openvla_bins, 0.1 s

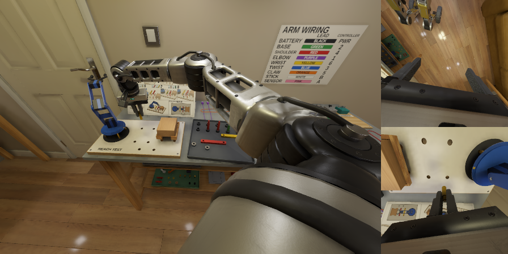R -244 -65 610, -3 63 78, -98 14 -16, 10. L -364 213 -81, 0 77 64, -67 48 -57, 110. Base. Head -48 40. Camera 455, 0 -77 -64

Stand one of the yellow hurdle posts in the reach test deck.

127 135 133 128 128 128 0 128 128 128 128 128 128 255 128 128 128 128 128
